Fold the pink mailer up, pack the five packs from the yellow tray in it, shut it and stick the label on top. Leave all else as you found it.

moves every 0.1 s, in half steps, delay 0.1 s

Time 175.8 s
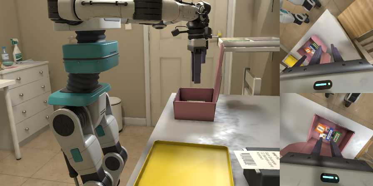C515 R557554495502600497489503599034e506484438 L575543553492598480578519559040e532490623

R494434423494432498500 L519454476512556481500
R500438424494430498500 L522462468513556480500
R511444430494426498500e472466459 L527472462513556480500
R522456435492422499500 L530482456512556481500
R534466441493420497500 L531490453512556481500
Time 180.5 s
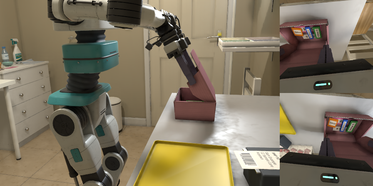C515 R550556480550586486531497595002e492490418 L562556529549586488519503598002e535502611

R477546503484496452500 L479544508489502450500
R484542502485498459500 L486540507492502457500
R488536502488498467500 L489532504494502465500
R494524499492498477500 L495522502495502476500
R496514500497500488500e502516512 L498512499497500488500
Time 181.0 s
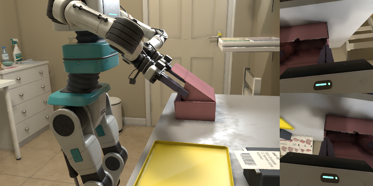C515 R545567481580556479527498596002e491506422 L557567531580557480522502597002e528516615

L501504498500500496500
L500500500
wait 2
R500502500500500500540
R500502500500500500540
R500502500500500500540
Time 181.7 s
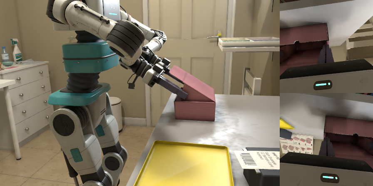C515 R544568481582553478527498596002e491508424 L557568531582554480523502597002e526518615

R502502501500500500540
R502498501500500500540
R500498500500500500540
hold
hold
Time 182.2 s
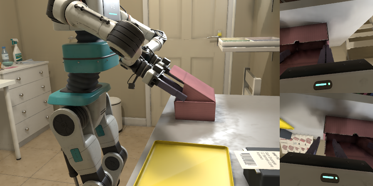C515 R544568481582553478527498596065e491509424 L557568531581555480523502597002e527518615

hold
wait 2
R496496500
R488492503
R475484507
R468480504501500503500
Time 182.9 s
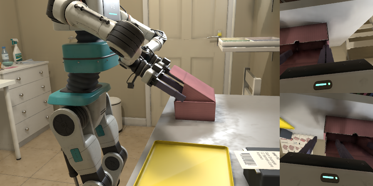C515 R542566481582553478527498596082e491509424 L557568531581555480523502597002e527518615

R477480482509496508500
R490482457520490515500e443434416
R494482439527486523500e404400389
R492482433532484527500e363398388
R506482441534476523500e343426415
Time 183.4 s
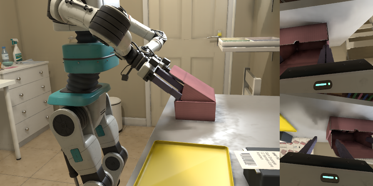C515 R538562473576564491522488597082e478496408 L557568531581554480523502597002e527518614

R529488454529464515500e360460446
R543490466525460507500e409474474
R537490479519470502500
R526492490510480498500
R518500495505484498500
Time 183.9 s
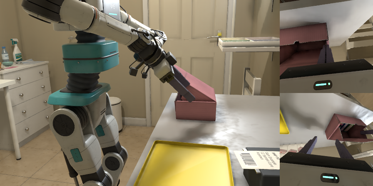C515 R544558462565571528497466594082e449484395 L557568531581554480523501597002e527518614

R518500495505486498500
R515500496506486501500
R516500494506486501500
R517500492505488498500e514486504
R517500490504488500500e510496502
